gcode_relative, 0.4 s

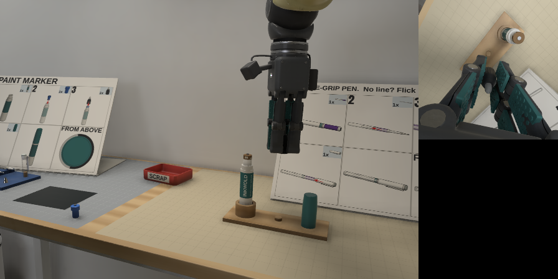R 733 -56 160, 0 0 -100, 58 81 0, 18. Camera 272 -453 269, 59 79 -18, 81 -59 2

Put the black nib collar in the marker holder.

G91 G1 X0.4 Y-0.4 Z-10.9 A0.0 B-0.1 C-13.7 S0.3
